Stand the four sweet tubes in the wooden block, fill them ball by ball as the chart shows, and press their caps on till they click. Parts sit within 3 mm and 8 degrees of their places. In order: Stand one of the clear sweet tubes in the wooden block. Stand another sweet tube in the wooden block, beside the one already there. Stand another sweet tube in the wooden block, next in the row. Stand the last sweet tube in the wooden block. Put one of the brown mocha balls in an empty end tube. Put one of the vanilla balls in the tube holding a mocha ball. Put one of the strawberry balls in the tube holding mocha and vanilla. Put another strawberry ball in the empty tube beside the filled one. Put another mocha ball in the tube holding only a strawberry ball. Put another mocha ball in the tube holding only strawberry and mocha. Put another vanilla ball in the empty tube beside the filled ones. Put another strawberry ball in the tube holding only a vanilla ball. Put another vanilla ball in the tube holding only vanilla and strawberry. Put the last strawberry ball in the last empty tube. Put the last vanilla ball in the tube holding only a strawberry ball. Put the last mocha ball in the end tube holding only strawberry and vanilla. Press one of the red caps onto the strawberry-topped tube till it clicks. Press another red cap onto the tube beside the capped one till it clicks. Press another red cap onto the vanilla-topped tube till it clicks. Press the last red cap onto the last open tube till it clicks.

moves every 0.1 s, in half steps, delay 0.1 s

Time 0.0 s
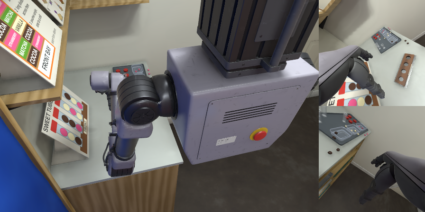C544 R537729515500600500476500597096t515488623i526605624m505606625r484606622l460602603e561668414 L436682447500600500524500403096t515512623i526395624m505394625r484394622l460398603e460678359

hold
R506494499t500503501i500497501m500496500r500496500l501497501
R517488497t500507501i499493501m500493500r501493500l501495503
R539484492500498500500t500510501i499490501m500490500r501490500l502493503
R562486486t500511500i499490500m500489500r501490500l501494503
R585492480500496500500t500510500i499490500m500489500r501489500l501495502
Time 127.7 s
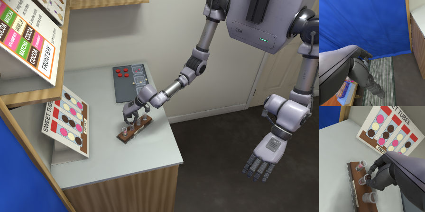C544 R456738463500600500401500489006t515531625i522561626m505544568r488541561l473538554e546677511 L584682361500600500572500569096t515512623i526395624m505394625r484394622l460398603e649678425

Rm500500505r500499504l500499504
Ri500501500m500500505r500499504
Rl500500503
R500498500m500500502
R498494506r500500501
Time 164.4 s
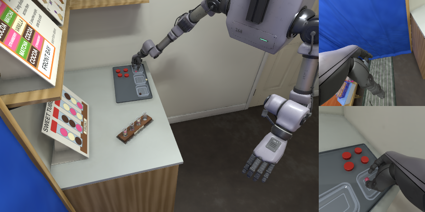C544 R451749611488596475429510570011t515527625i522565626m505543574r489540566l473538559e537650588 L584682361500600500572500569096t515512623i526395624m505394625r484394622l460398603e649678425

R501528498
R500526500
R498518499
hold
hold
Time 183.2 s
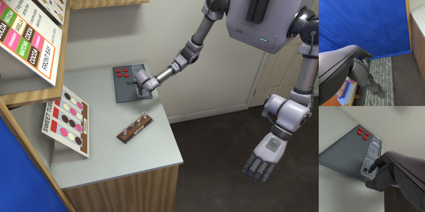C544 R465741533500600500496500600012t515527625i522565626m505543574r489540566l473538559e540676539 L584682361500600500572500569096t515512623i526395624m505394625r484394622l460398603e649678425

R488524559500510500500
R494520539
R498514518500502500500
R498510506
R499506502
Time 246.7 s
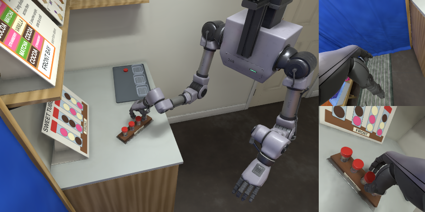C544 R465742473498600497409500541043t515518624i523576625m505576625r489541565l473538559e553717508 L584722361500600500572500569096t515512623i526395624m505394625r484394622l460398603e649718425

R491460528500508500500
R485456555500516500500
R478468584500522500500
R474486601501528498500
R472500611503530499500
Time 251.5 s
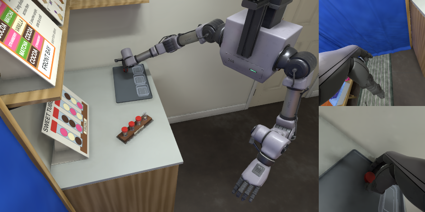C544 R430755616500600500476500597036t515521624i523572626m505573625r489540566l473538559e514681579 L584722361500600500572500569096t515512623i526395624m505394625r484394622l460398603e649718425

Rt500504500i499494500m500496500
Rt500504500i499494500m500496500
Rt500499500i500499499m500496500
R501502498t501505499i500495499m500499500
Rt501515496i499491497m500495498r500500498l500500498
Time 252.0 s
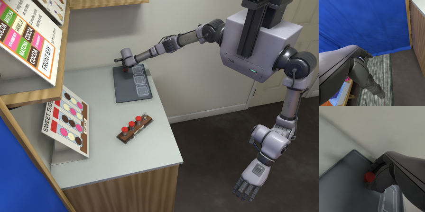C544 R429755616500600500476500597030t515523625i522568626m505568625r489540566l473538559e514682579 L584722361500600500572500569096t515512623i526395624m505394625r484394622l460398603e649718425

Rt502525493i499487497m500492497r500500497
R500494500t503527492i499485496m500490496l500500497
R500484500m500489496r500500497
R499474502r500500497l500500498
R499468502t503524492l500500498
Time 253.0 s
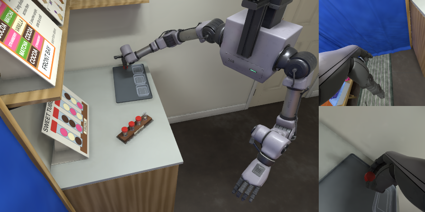C544 R430749616500600500476500597026t514526624i522567626m505567625r489540559l473538554e515675585 L584722361500600500572500569096t515512623i526395624m505394625r484394622l460398603e649718425

R503490492t504524492i499485495r500501498l500501498
R507480478
R514474454
R520478427
R522482404
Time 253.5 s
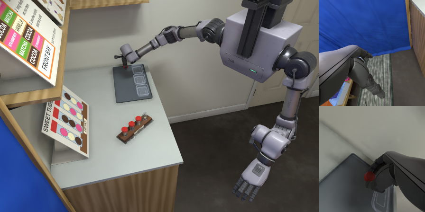C544 R431745611500600501476499597026t515526624i522567625m505567625r488542556l472540551e516668590 L584722361500600500572500569096t515512623i526395624m505394625r484394622l460398603e649718425

R523484393
R520486386
R515488386
R516488381
R515488383497498501500
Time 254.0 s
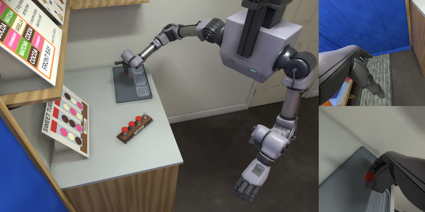C544 R436741584500600501476499597026t515526624i522567625m505567625r488542556l472540551e516669590 L584722361500600500572500569096t515512623i526395624m505394625r484394622l460398603e649718425

R518488385497490505500
R523488386496480509500
R529488390497472512500
R535488392494468513500
R543488392493464514500
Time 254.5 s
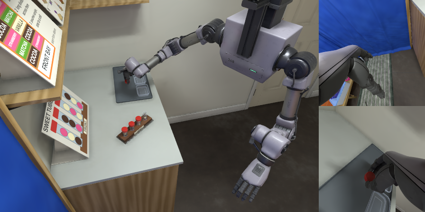C544 R441738554494600498464500593026t515526624i522567625m505567625r488542556l472540551e521688579 L584722361500600500572500569096t515512623i526395624m505394625r484394622l460398603e649718425

R548490398490464515500
R553490401490462515500
R553490408490464512500
R556490408488464511500
R557490410487464513500
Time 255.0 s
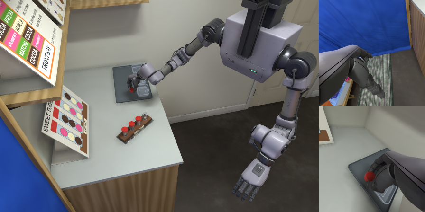C544 R453734527484598488436499577026t515526624i522567625m505567625r488542556l472540551e535703571 L584722361500600500572500569096t515512623i526395624m505394625r484394622l460398603e649718425

R559490410487464513500
R562490406486464510500
R554492407486466507500
R549494408486470507500
R541498419488476507500
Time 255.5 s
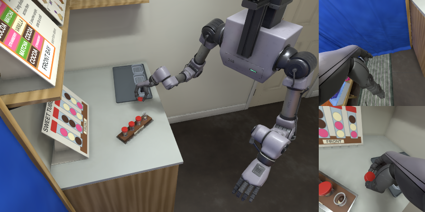C544 R468732503481594471415499553026t515526624i522567625m505567625r488542556l472540551e555716555 L584722361500600500572500569096t515512623i526395624m505394625r484394622l460398603e649718425

R531504434492482504500
R518508459496490502500t502524492i499485496r500501500l500501500
R508510477
R505508489
R502506497
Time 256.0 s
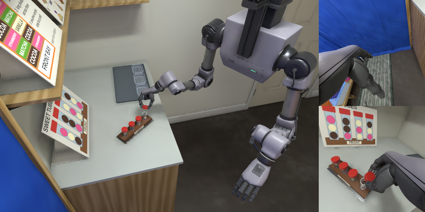C544 R475733488482591463409499541026t515526624i522567626m505567625r488543556l472540551e568721539 L584722361500600500572500569096t515512623i526395624m505394625r484394622l460398603e649718425

hold
R499502502
hold
hold
R498512496498500499500
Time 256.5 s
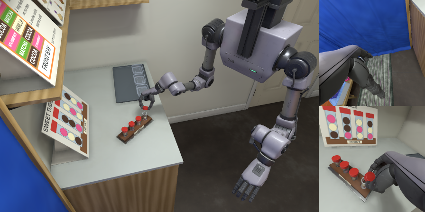C544 R475733487482591463409499541026t514526624i522567626m505567625r488543556l472541551e569721538 L584722361500600500572500569096t515512623i526395624m505394625r484394622l460398603e649718425

R496524492497500501500
R497526493
R499520494
R498512496
R498506496
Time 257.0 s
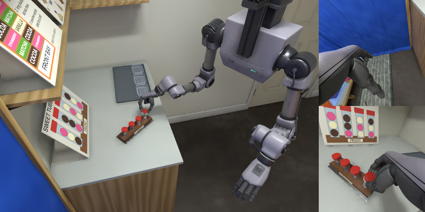C544 R475738486482591462409499541026t514526624i522567626m505567625r488543556l472541551e570721538 L584722361500600500572500569096t515512623i526395624m505394625r484394622l460398603e649718425

R498502496
R497502493
R497500491
R495498489
R496500492504500498500
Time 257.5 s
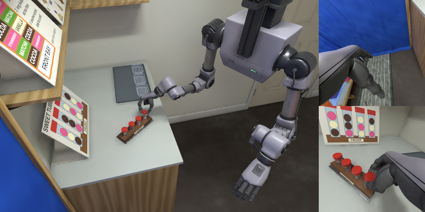C544 R474739484482591462409499541026t514526624i522567626m505567625r488543556l472541551e570721536 L584722361500600500572500569096t515512623i526395624m505394625r484394622l460398603e649718425

R499502494508500496500
R501502496511500495500
R498500496513500494500
R498502496517500492500
R498502496520500492500
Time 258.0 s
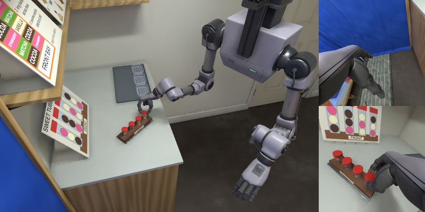C544 R473739483486594470409500541026t514526624i522567626m505567625r488543556l472541551e568721531 L584722361500600500572500569096t515512623i526395624m505394625r484394622l460398603e649718425

R498502496525500490500
R498502496529500488500
R498502496528500487500
R499502497521500490500
R500502500513500494500
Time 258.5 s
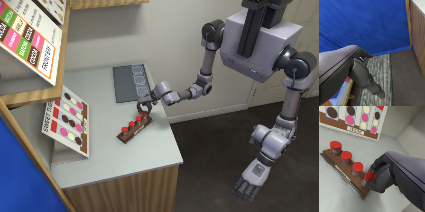C544 R473740483496600492409500541026t514526624i522567626m505567625r488543556l472541551e563721520 L584722361500600500572500569096t515512623i526395624m505394625r484394622l460398603e649718425

hold
hold
hold
Rt504524492m500489495
hold
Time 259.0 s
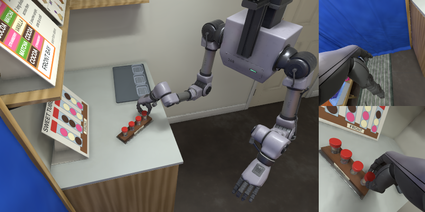C544 R473740483497600496409499541026t514526624i522567626m505567625r488543556l472541551e562720517 L584722361500600500572500569096t515512623i526395624m505394625r484394622l460398603e649718425

R500504500
R502510501
R501514503
R502512501
R500510500
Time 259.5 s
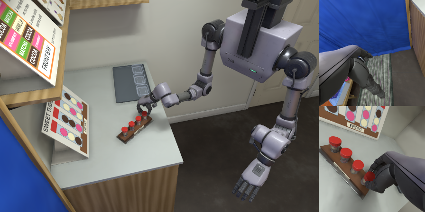C544 R473742483497600496409499541026t515526624i522567626m505566624r488543556l472541551e562720518 L584722361500600500572500569096t515512623i526395624m505394625r484394622l460398603e649718425

hold
R503504499
R503496499
R503492499
R500488500
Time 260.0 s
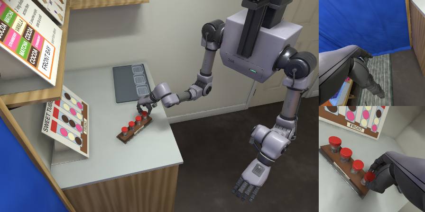C544 R474742483497600496409499541026t515526624i522567626m505566624r488543556l472541551e562720518 L584722361500600500572500569096t515512623i526395624m505394625r484394622l460398603e649718425

R500490500
R500494500
hold
R500498500
Rt502525492m500491497
hold
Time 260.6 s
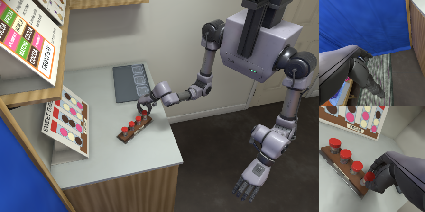C544 R474740483497600496409499541026t515526624i522567626m505566624r488543556l472541551e562720517 L584722361500600500572500569096t515512623i526395624m505394625r484394622l460398603e649718425

hold
R500504500
R500510500
R500512500
R500508500
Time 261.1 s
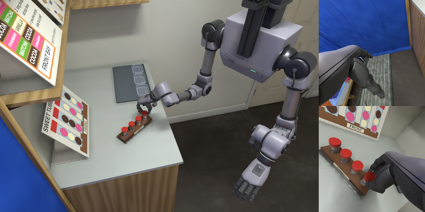C544 R474741483497600496409499541026t514526624i522567626m505567624r488543556l472541551e562720518 L584722361500600500572500569096t515512623i526395624m505394625r484394622l460398603e649718425

hold
hold
Rt503522494i499486496
Rt501510498i500494499m500496499
Rt500499500i500501500m500500501
Rm500501500
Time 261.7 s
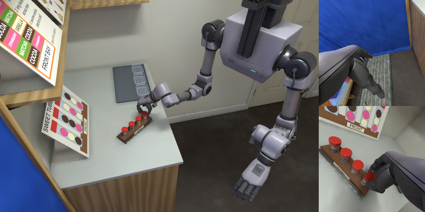C544 R473742483497600496409499541028t514524624i522568626m505567625r488543556l472541551e562720518 L584722361500600500572500569096t515512623i526395624m505394625r484394622l460398603e649718425

Ri500501500
Rt500500499i500501500m500501500
Rt500499500i500502500m500502500
Rt500495500i501506500m500506500r500499502l500499501
Rt501492500i501509499m500510500r500499505l500499504
Rt501494500i501506499m500507500r500497506l500499504
Rt500497500m500503500r500498506l500499505
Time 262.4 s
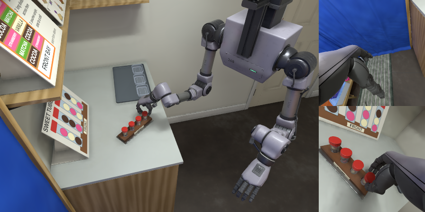C544 R474742483497600496409499541040t514519624i523574626m505574625r488542558l472540552e562720518 L584722361500600500572500569096t515512623i526395624m505394625r484394622l460398603e649718425

Rr500499505l500499504
Rl500499504
R500494500r500500502l500499503
R500482500
R500464500r500500501
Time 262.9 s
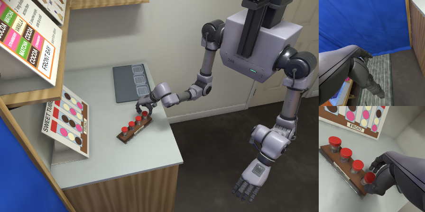C544 R474741483497600496409499541046t515516624i523577625m505577625r489540565l473538559e562720518 L584722361500600500572500569096t515512623i526395624m505394625r484394622l460398603e649718425

R500448500
R500434500
R500426500
R500430500
R500442500
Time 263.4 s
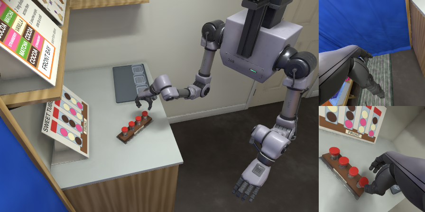C544 R474727483497600496409499541046t515516624i523577625m505577625r489540566l473538560e558719513 L584722361500600500572500569096t515512623i526395624m505394625r484394622l460398603e649718425

R500458500
R500472500
R500484500
hold
hold
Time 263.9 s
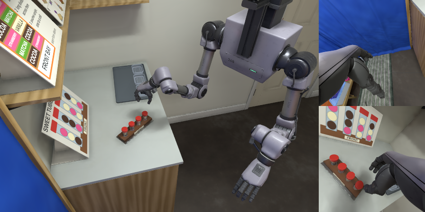C544 R474717483497600496409499541046t515516624i523577625m505577625r489540566l473538560e553718509 L584722361500600500572500569096t515512623i526395624m505394625r484394622l460398603e649718425

hold
hold
hold
hold
hold
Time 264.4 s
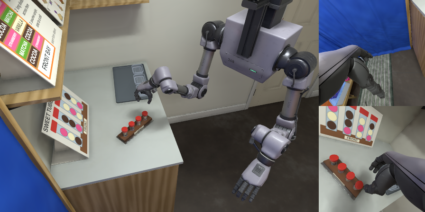C544 R474717483497600496409499541046t515516624i523577625m505577625r489540566l473538560e553717509 L584722361500600500572500569096t515512623i526395624m505394625r484394622l460398603e649718425

hold
hold
hold
hold
hold
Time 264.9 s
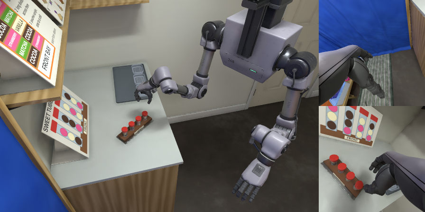C544 R474717483497600496409499541046t515516624i523577625m505577625r489540566l473538560e553717509 L584722361500600500572500569096t515512623i526395624m505394625r484394622l460398603e649718425

done
